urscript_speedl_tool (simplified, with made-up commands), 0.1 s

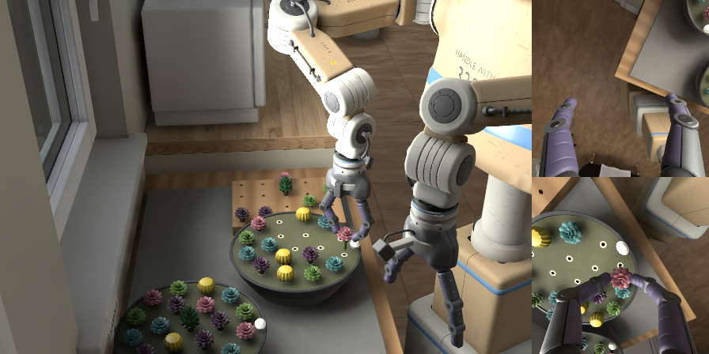R 143 833 1139, 0 100 0, 80 0 -60, 26, tips 0 -21 145, 0 22 146. L 208 683 756, 0 100 0, -47 0 88, 126, tips 0 75 146, 0 -74 147. Base. Camera 982, -1 53 85, 100 2 0

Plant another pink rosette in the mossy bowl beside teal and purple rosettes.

right: speedl(in_tool([-0.002, 0.003, 0.016, 0.00, 0.00, 0.00]), a=5)
right: rq_move(231)
right: set_thumb([0.000, 0.000, 0.000])
right: set_index([0.000, 0.000, 0.000])
left: speedl(in_tool([0.000, 0.000, 0.000, 0.00, 0.00, 0.00]), a=5)
left: rq_move(0)
left: set_thumb([0.000, 0.000, 0.000])
left: set_index([0.000, 0.000, 0.000])
set_base([0.000, 0.000, 0.00])
